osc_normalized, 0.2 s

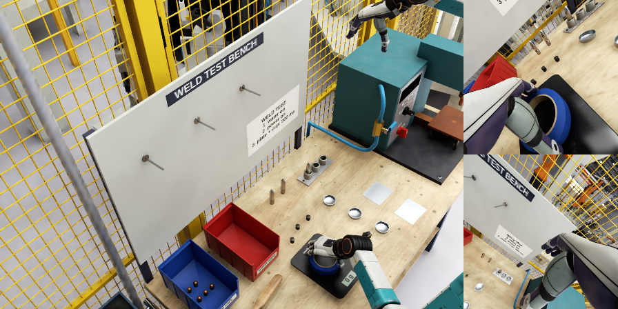R 601 -142 1597, 0 0 -100, 100 0 0, 93, tips 15 -10 122, 21 103 119, 4 105 123, -13 105 119, -28 101 98. L 466 165 940, 0 0 -100, -100 0 0, 93, tips 16 12 122, 22 -108 117, 4 -107 122, -12 -106 119, -28 -99 100. Camera 63 929 2334, 51 -47 -72, -73 -68 -7

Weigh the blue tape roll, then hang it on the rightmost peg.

[0.000, 0.000, 0.000, 0.000, 0.000, 0.000, -1.00, 0.000, 0.000, 0.000, 0.000, 0.000, 0.000, 0.000, 0.000, 0.000, 0.000, 0.000, 0.000, 0.000, 0.000, 0.000, -0.001, 0.000, -0.015, 0.000, 0.000, 0.000, -0.92, 0.000, 0.000, 0.000, 0.000, 0.000, 0.000, 0.000, 0.007, 0.000, 0.001, 0.007, 0.000, 0.000, 0.000, 0.000]
